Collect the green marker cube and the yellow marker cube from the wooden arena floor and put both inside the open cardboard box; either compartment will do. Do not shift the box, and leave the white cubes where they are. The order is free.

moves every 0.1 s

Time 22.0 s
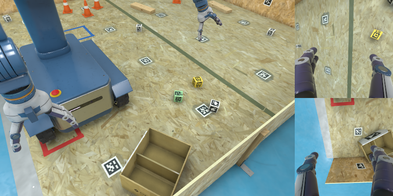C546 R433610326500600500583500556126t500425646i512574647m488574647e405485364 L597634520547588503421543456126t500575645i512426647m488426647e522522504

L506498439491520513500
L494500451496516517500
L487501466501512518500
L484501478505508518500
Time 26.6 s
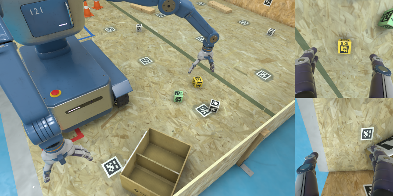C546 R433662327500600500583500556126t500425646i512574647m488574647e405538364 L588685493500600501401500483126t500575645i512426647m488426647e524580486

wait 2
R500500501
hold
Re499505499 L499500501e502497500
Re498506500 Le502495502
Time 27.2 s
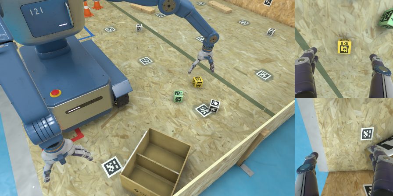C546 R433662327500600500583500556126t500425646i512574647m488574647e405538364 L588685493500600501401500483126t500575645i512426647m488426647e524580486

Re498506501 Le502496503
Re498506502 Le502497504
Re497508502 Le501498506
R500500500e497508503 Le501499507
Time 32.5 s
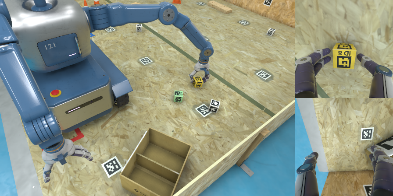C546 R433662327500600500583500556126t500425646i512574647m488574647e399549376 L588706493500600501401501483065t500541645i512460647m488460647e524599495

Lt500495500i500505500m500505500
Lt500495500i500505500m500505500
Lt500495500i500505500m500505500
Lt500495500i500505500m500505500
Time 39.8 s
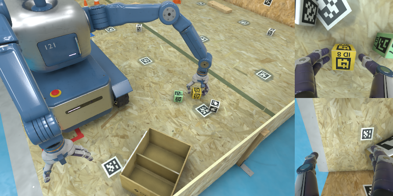C546 R433662327500600500583500556126t500425646i512574647m488574647e399549376 L580708466500600500400500507072t500545645i512456647m488456647e525593483

L500507500
L500504500
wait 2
Lt500495500i500505500m500505500
hold
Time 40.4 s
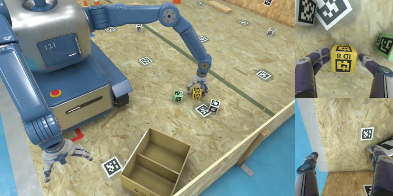C546 R433662327500600500583500556126t500425646i512574647m488574647e399549376 L580709466500600500400500507071t500545645i512457647m488457647e525594482

Lt500495500i500505500m500505500
Lt500495500i500505500m500505500
Lt500495500i500505500m500505500
Lt500495500i500505500m500505500
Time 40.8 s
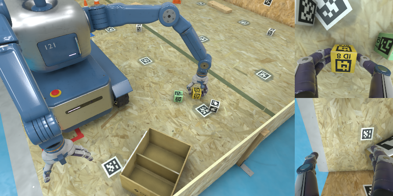C546 R433662327500600500583500556126t500425646i512574647m488574647e399549376 L580709466500600500400500507056t500537645i512464647m488464647e525594482

Lt500495500i500505500m500505500
Lt500495500i500505500m500505500
Lt500495500i500505500m500505500
Lt500499500i500501500m500501500
Lt500488497i500509498m500509498
Lt500475492i500518495m500519495
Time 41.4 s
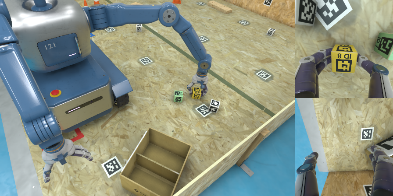C546 R433662327500600500583500556126t500425646i512574647m488574647e399549376 L580709466500600500400500507048t500533645i512468647m488468647e525594482

Lt500467487i500525492m500526492
Lt500469488i500525493
Lt500468488i500526493m500526492
Lt500469488
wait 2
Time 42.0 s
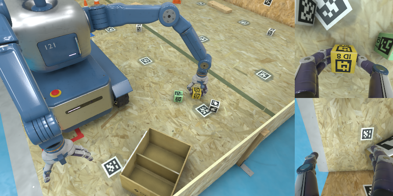C546 R433662327500600500583500556126t500425646i512574647m488574647e399549376 L580709466500600500400500507046t500531645i512468646m488468646e525594482

hold
L500500499
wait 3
L500499500
L500498500
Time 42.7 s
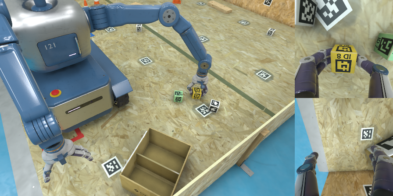C546 R433662327500600500583500556126t500425646i512574647m488574647e399549376 L580709466500600500400500507046t500531645i512468646m488468646e525594482

L501495499
L501493499
L500491499
L499490499
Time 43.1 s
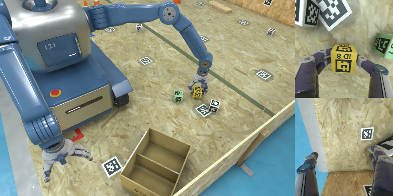C546 R433662327500600500583500556126t500425646i512574647m488574647e399549376 L580706465500600500400500507046t500531645i512468646m488468646e525592483

L499491500
L499492500
L499494500
L500495500
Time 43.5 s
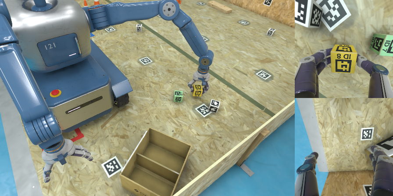C546 R433662327500600500583500556126t500425646i512574647m488574647e399549376 L580702465500600500400500507046t500531645i512468646m488468646e525590486

hold
hold
hold
L499495498
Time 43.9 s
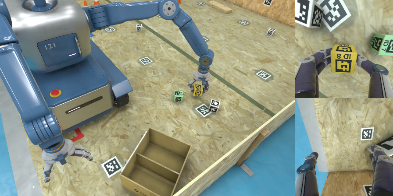C546 R433662327500600500583500556126t500425646i512574647m488574647e399549376 L580702465500600500400500507046t500531645i512468646m488468646e524589486

L498489496
L497484495500501500500
L495480493
L494477489500501500500
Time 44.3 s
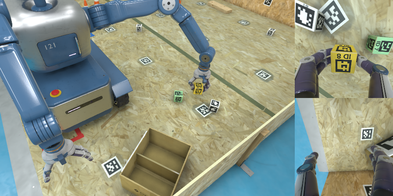C546 R433662327500600500583500556126t500425646i512574647m488574647e399549376 L579695463500600500400500508046t500531645i512468646m488468646e523585490

L492476486500502500500
L489475482500502500500
L487477479500502501500
L485479475500503501500
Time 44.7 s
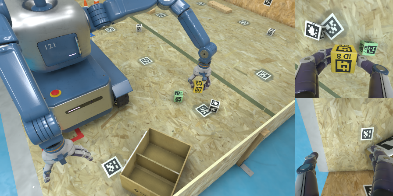C546 R433662327500600500583500556126t500425646i512574647m488574647e399549376 L575685455500600500401500511046t500531645i512468646m488468646e522579493

L484482473500503500500
L483484471500503500500
L483487470500503500500
L484489471500502500500
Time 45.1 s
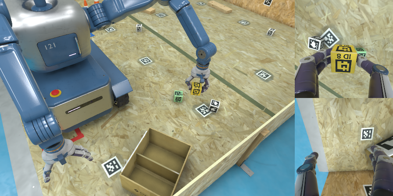C546 R433662327500600500583500556126t500425646i512574647m488574647e399549376 L569678442501600501401500516046t500531645i512468646m488468646e520572486

L484490472499503501500
L484491473499503501500
L483491472500503500500
L484492472500503500500
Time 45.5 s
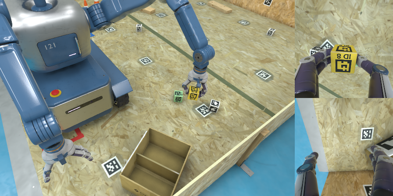C546 R433662327500600500583500556126t500425646i512574647m488574647e399549376 L562673429500600501402500520045t500531645i512468646m488468646e517565475

L484493473499503500500
L483495473499503500500
L483495473499503500500
L484496473499503500500
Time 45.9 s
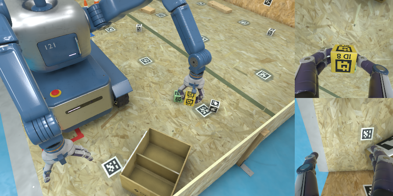C546 R433662327500600500583500556126t500425646i512574647m488574647e399549376 L555671416501600501403500525045t500531645i512468646m488468646e513561464

L483496473499504501500
L483497472499504501500
L483498472499503500500
L482498472500503500500
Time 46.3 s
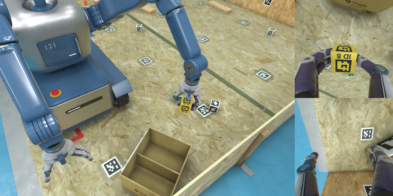C546 R433662327500600500583500556126t500425646i512574647m488574647e399549376 L547669404500600501404500530045t500531645i512468646m488468646e507559452

L482498472500503500500
L483499473499503500500
L484499472499504500500
L484500471499503500500
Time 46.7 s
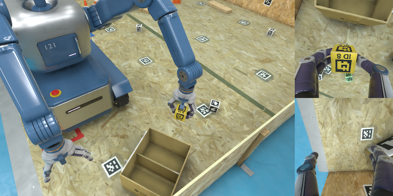C546 R433662327500600500583500556126t500425646i512574647m488574647e399549376 L540669391501600501406500534045t500531645i512468646m488468646e500558440

L484500470499503501500
L483500472499503501500
L483500472499504500500
L483500472499504500500
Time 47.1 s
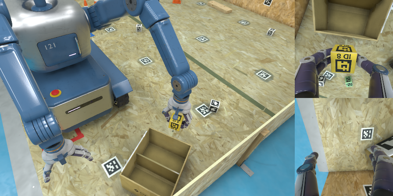C546 R433662327500600500583500556126t500425646i512574647m488574647e399549376 L533669378500600501408500539045t500531645i512468646m488468646e493561430

L481500471500503500500
L481500472500503500500
L482500473499503500500
L485500476499503500500
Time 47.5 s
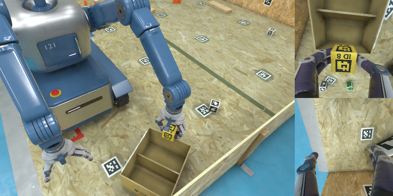C546 R433662327500600500583500556126t500425646i512574647m488574647e399549376 L525669366501600501410500544045t500531645i512468646m488468646e486565422

L486500480
L489500486499501501500
L491501491499501501500
L496501496499501500500
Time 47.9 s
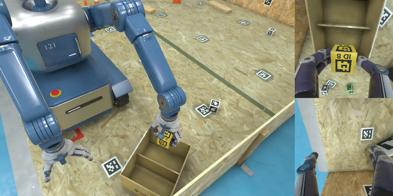C546 R433662327500600500583500556126t500425646i512574647m488574647e399549376 L520669359500600501411499546045t500531645i512468646m488468646e483568418

L498501499
hold
hold
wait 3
L500500502
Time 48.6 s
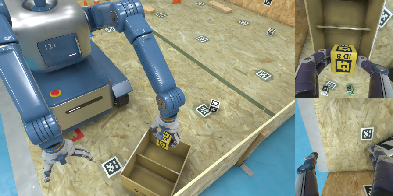C546 R433662327500600500583500556126t500425646i512574647m488574647e399549376 L520669358500600500411500546045t500531645i512468646m488468646e482568418

hold
hold
hold
L500503500
L500508500
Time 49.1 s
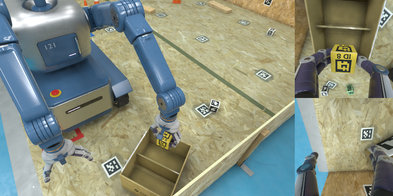C546 R433662327500600500583500556126t500425646i512574647m488574647e399549376 L520669358500600500411500546045t500531645i512468646m488468646e483568418

L500513500
L499517500
L499523501
L499527501
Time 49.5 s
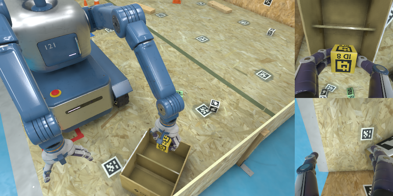C546 R433662327500600500583500556126t500425646i512574647m488574647e399549376 L520677358500600500411500546045t500531645i512468646m488468646e484574416

L500528500
L500526500
L500527500
L500527500
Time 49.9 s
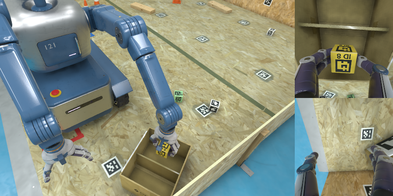C546 R433662327500600500583500556126t500425646i512574647m488574647e399549376 L520689357500600501411500546045t500531645i512468646m488468646e485583414

L499527500
L498528501
L499525501t500469489i500527492m500527492
L500520501
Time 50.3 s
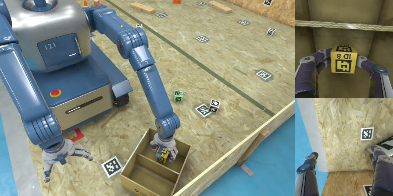C546 R433662327500600500583500556126t500425646i512574647m488574647e399549376 L520700357500600501411500546045t500531645i512468646m488468646e486593413

L500515500
L500511500
L499505501
hold
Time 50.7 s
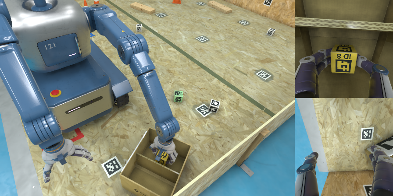C546 R433662327500600500583500556126t500425646i512574647m488574647e399549376 L520705357500600500411500546045t500531645i512469646m488468646e486598413

hold
hold
hold
L499502501
L499503500
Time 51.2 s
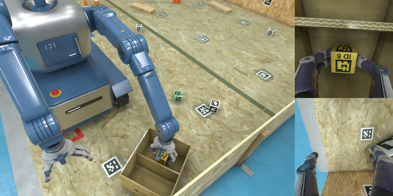C546 R433662327500600500583500556126t500425646i512574647m488574647e399549376 L520706357500600500411500546045t500531645i512469646m488468646e486598413

L499503500
L499503500
L499503500
L500503501
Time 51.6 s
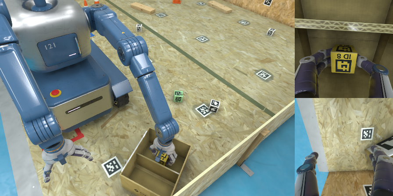C546 R433662327500600500583500556126t500425646i512574647m488574647e399549376 L520707357500600500411500546045t500531645i512469646m488468646e486600412

L500502501500499499500
L499502501
L499502501
L499503501
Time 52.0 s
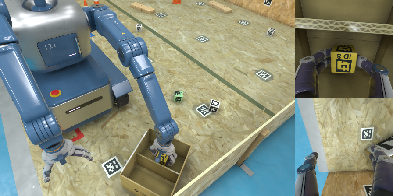C546 R433662327500600500583500556126t500425646i512574647m488574647e399549376 L520708357501600500411500545045t500531645i512469646m488469646e486601412

L499503501
L499500502
hold
L499500501
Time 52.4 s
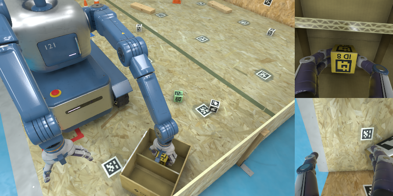C546 R433662327500600500583500556126t500425646i512574647m488574647e399549376 L520708357501600500411501545045t500531645i512469646m488469646e486600412

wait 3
Lt500484496i500514497m500514497
Lt500501500i500501500m500501500
Lt500502500i500498500m500498500
Lt500503500i500496500m500496500
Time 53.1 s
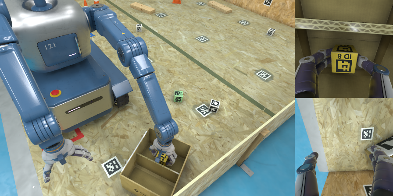C546 R433662327500600500583500556126t500425646i512574647m488574647e399549376 L520708357501600500411501545049t500534645i512467646m488467647e486601412

Lt500509500i500490500m500490500
Lt500514500i500487500m500488500
Lt500510500i500491500m500491500
hold
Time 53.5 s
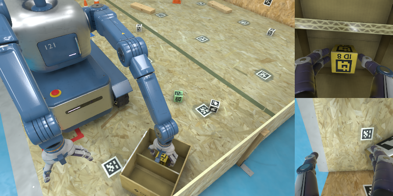C546 R433662327500600500583500556126t500425646i512574647m488574647e399549376 L520708357501600500411500545072t500546645i512456647m488456647e486601412

hold
hold
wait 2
L500495502
L500488503
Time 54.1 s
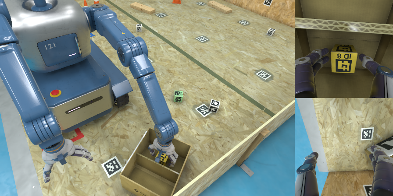C546 R433662327500600500583500556126t500425646i512574647m488574647e399549376 L520707357501600501411500545074t500546645i512455646m488455647e486600412

L499482502
L498479502500501501500
L498472501
L498466501
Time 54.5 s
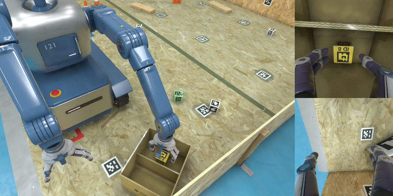C546 R433663327500600500583500556126t500425646i512574647m488574647e399549376 L520698357500600500411500546074t500546645i512455646m488455647e486590413

L499461501
L500460502
L501464503500501500500
L502468505499503501500
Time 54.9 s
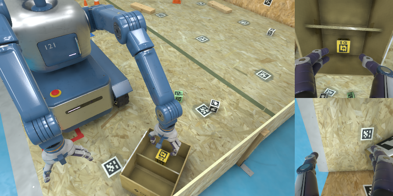C546 R433662327500600500583500556126t500425646i512574647m488574647e399549376 L520681358500600500412500547074t500546645i512455646m488455647e484576415

L507473515499506501500
L513477526498508501500
L517485533498509502500
L517494535498509502500
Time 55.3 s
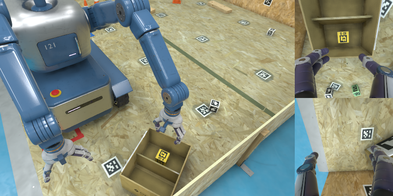C546 R433662327500600500583500556126t500425646i512574647m488574647e399549376 L525671367498600497417500556074t500546645i512455646m488455647e488565423

L515500535498510502500
L514502534498512502500
L514503534498512503500
L514502535498511503500
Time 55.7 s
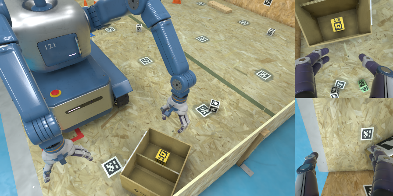C546 R433662327500600500583500556126t500425646i512574647m488574647e399549376 L531671382493600493428500569074t500546645i512455646m488455647e497560435

L514502536498511502500
L514502537498512502500
L514502536498511503500
L514502536498511503500
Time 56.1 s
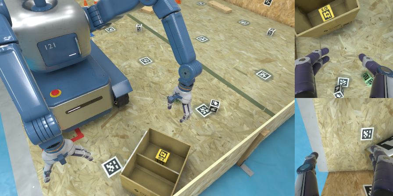C546 R433662327500600500583500556126t500425646i512574647m488574647e399549376 L537672397488599491441500580074t500546645i512455646m488455647e507559450

L514503536499511502500
L515504535500511502500
L515505535500512503500
L514506535499512503500
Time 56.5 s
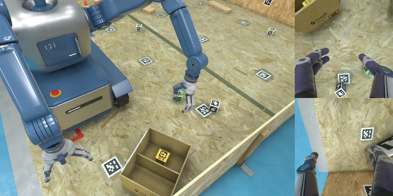C546 R433662327500600500583500556126t500425646i512574647m488574647e399549376 L543673413482598491456500590074t500546645i512455646m488455647e514563464

L514507535500511503500
L515508535500511503500
L514509535500512503500
L512510535500512503500
